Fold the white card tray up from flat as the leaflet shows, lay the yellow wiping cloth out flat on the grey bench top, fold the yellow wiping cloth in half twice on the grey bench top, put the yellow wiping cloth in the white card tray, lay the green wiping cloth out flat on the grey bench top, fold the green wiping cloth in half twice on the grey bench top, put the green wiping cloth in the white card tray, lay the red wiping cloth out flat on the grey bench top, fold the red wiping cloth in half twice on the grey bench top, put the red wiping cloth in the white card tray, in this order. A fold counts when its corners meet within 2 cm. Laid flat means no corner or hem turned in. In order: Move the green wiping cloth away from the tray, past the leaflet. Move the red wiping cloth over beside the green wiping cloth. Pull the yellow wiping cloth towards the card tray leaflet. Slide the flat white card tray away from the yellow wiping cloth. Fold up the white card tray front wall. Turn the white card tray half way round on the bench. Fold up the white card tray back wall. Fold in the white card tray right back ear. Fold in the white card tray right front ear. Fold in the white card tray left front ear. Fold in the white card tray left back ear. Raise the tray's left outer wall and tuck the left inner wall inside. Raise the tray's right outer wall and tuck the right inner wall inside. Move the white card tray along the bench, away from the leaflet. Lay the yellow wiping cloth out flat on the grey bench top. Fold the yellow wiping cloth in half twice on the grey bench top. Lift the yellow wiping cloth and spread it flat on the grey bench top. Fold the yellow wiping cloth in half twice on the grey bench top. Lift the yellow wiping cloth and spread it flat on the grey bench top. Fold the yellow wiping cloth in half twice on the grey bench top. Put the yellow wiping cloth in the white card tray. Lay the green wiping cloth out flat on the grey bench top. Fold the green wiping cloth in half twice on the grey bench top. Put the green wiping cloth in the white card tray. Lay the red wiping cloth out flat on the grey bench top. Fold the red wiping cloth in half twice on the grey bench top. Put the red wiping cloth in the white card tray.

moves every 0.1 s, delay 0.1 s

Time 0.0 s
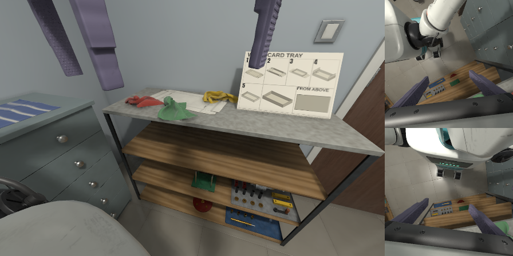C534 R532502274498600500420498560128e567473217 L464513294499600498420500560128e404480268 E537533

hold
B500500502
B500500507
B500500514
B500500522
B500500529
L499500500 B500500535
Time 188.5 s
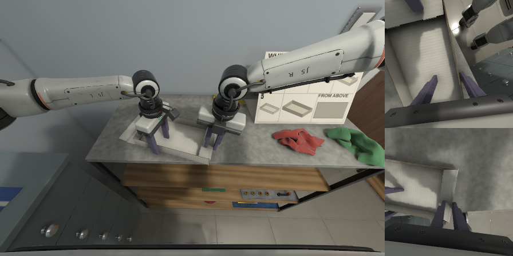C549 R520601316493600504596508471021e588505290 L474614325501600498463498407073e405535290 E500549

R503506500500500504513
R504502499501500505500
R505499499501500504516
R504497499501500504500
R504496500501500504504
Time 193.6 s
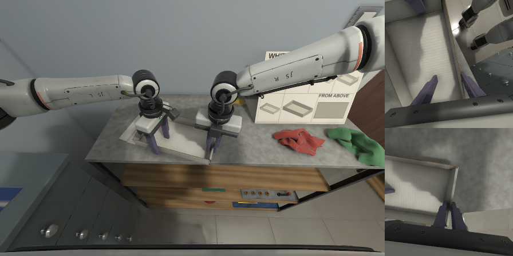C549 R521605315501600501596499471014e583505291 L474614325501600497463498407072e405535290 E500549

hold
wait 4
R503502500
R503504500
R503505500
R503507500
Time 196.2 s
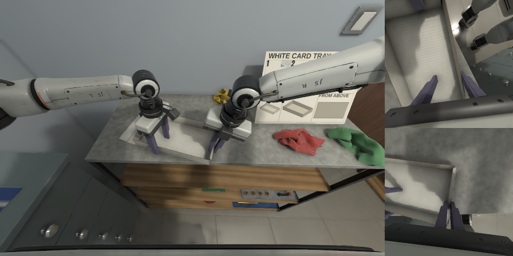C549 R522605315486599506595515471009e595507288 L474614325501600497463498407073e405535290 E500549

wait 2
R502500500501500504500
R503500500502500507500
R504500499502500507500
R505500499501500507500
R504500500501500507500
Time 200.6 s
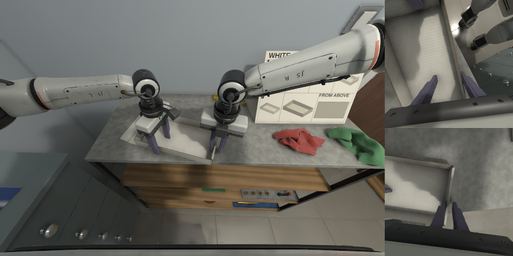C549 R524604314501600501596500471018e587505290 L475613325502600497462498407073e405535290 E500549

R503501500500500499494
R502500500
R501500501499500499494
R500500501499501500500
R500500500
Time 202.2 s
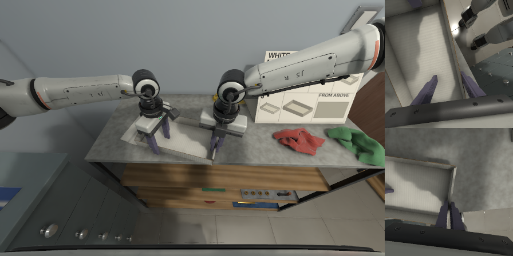C549 R524604314500600502596501471008e587505290 L474613325502600497462498408073e405535290 E500549

R504501499499500498500
R504502499499500497500
R502502500499500496500
R501503500498500495500
R500506501498500495500
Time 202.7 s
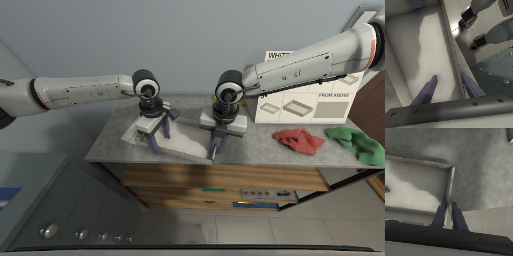C549 R525604314504600501596496471020e585504290 L475613325502600497462498408073e405535290 E500549

R500508501498500496500
R500508501499500496500
R499508501499500495500
R499506501
hold
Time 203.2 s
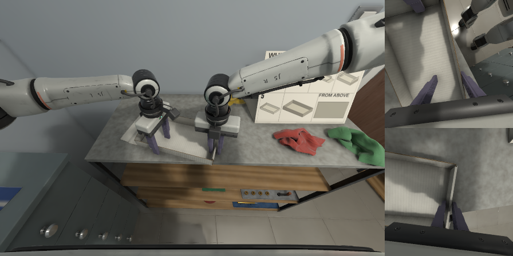C549 R524607314512599498595488472020e579506293 L475613325502600497462498408073e405535290 E500549

hold
hold
R499501501500500500490
R498501501500500500480
hold
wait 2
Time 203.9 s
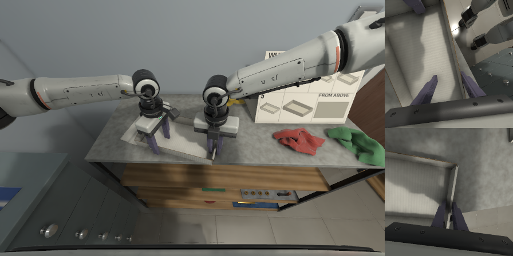C549 R524608314512599498595488471017e578506293 L474613325502600497462498408073e405535290 E500549

R499501501
hold
hold
R499501501499500498500
hold
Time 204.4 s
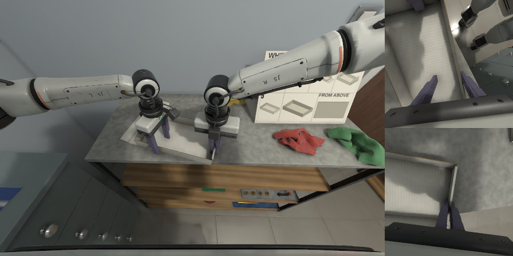C549 R524608314511599499595489471008e579506293 L474613325501600497462498407073e405535290 E500549

R499501501500500500500
R499501501500500502500
R499500501501500503500
R499500501501500503500e506497498
R499500501501500503500
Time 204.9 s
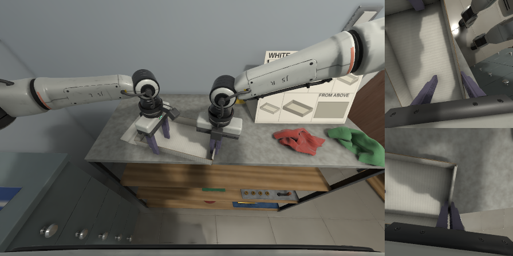C549 R524608314505600500596495471006e582506292 L474613325501600497462498407073e405535290 E500549

R499500501501500504500
hold
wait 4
R499500501500500501506
hold
hold
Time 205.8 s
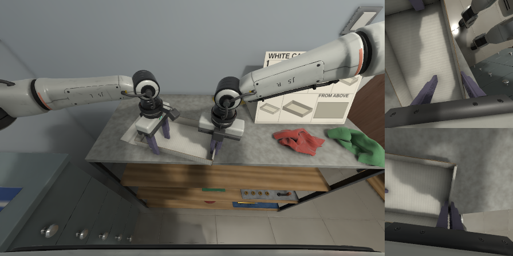C549 R524608314502600501596499471005e584506291 L474614325501600497462498407073e405535290 E500549

hold
R499501501
hold
R500503501
R500504501500500500500
R500505501
R500507501
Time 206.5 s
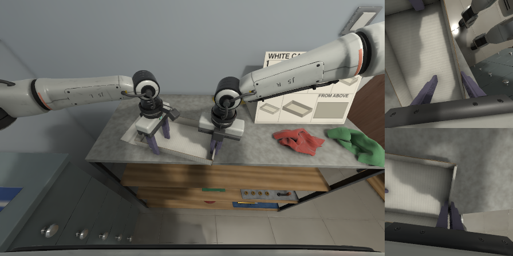C549 R524608314502600501596499471006e584506292 L474614325501600497462498407073e405535290 E500549

R499508501499500500500
R499509501
hold
R500508500
R500508500500500500500
hold
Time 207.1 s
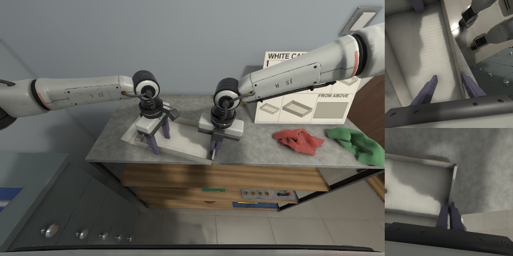C549 R524609315502600501596498471006e584507292 L474614325501600497462498407073e405535290 E500549

hold
R500504500499500499490
R500501501499500499515
R500501501500500500514
hold
hold
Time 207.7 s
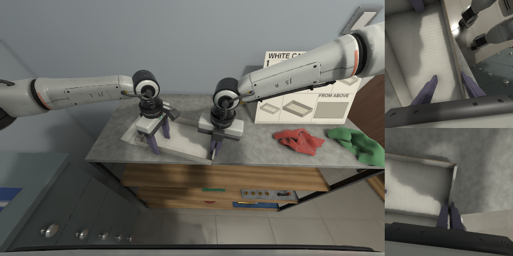C549 R524609314503600501596498471006e584507292 L474614325501600497462498407073e405535290 E500549

R500501500
hold
hold
hold
R500495501 L497506499497499501505
R500489501 L498504500497499501509
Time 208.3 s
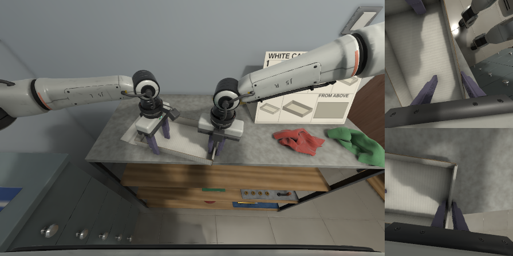C549 R524609314503600501596498471020e584507292 L474614325501600497462498407073e405535290 E500549

R500486501 L499500500
R500485500 L499495500
R500482500 L500481500499500501500
R500478499 L501468500
R500479499 L501464499
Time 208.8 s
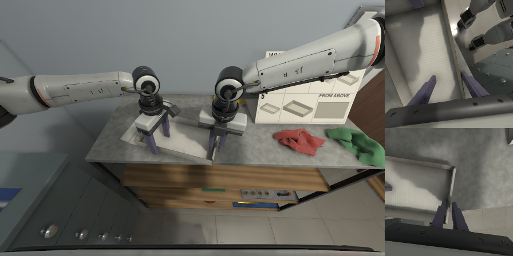C549 R524601314503600501596498471020e586503289 L474610324501600495463496407082e406533290 E500549

R500484500499499500503 L500467499500499500493
R499490501499494500500 L497477499500492499500
R498494501500488500506 L494487499499486498486
R497497499500485500500 L488493499499483498500
R496498499500484500510 L484494499500483497493
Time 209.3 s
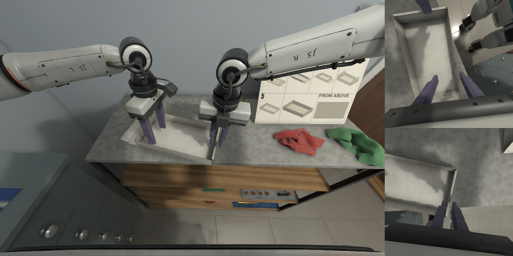C549 R523593314502600501598498480020e587501288 L473595325503600495473496404068e404527288 E500549

R494498498500484500500e495499501 L480495499500483497500
R492498498500485500503 L477495499500482497493
R492498498500485500500 L476496499500482497500
R491499498500485500503 L476496499499483497493
R490499498500485500500 L477498499499483497500
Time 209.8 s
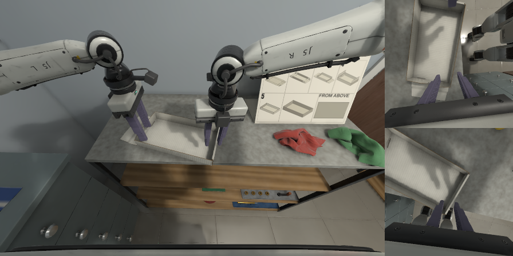C549 R520592313502600501600498510033e585501288 L461592325510599497506497400054e392527280 E500549

R490500498500485500504 L479499498500483498493
R490500498500485500500 L483499498500483498500
R490500498500484500500 L488499498499483497494e488498486
R489501498500483500500 L492500497498483496500
R487501497500482500500 L494500496498483495493
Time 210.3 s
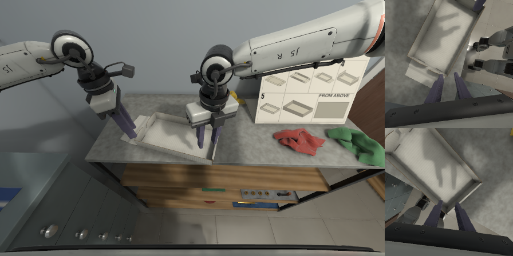C549 R515591313502600502592498538040e582502290 L450591325516599500537495407034e383527271 E500549

R484502496500481500500 L495500496498483494500
R483504496500481500500 L495501495498484495493
R481504496500481501500e485503505 L496502495497484495500
R481504495500481501500 L497502495497483494494
R481505495500481500500 L497502495498483494500
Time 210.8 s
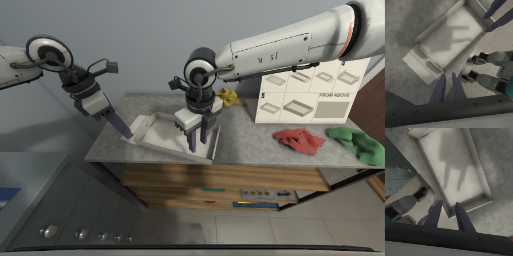C549 R506592311501600502573498568040e575505293 L446591322525597503563486424020e377529264 E500549

R482505496500481500500 L497502494498483494495
R484504497500481500500 L498502494497484494500
R487503497500482500500 L499502494497484495492
R491502498500482500500 L500502495498483495500
R495501499500482501500 L500502495498483494500
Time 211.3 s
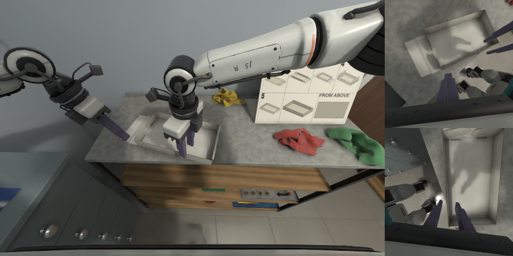C549 R497595309500600502548498588040e567508295 L444592320533594507580476446000e372531256 E500549

R497500500500489501500 L501503495496484494500
R499500500 L502503495495485494500
L503502495495486493500
L503502494496486493500
L503502494496486494500
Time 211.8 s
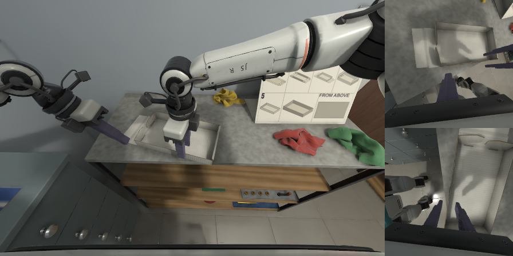C549 R495595308499600502529498596040e566510296 L443594316540591512590464474000e369533248 E500549

L504502495495486494500
L505503495495486493500
L506504495495486493500
L506503495495486493500
L507503495496486494500
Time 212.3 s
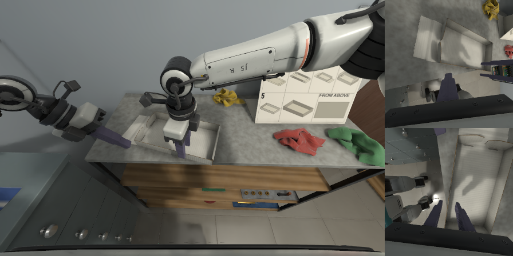C549 R495595308499600502529498596040e566510296 L445596313547586516588452502000e367534242 E500549

L507504495496485494500
L507503496496486494500
L504502498497492496500
L502501499
hold
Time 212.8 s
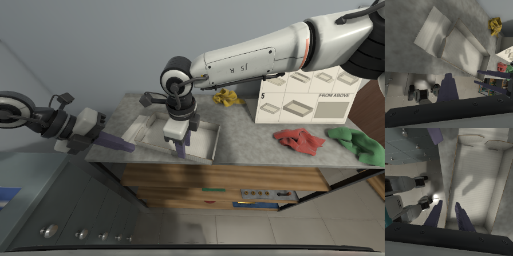C549 R495595308499600502529498596040e566510296 L448598309552582523577443528000e366535237 E500549

hold
hold
hold
R500500499
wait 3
R501512500500500500495
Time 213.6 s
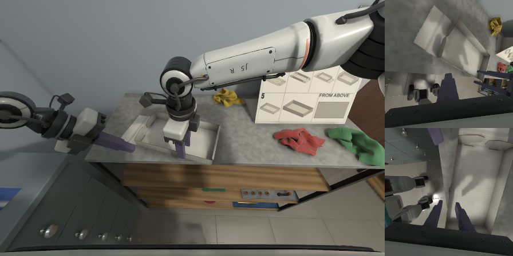C549 R495595308499600502529498596040e566510296 L449598309552582522577443528000e366535237 E500549

R501524500500500500490
R500526500
R499521500501500500485
R500515500
R500509499
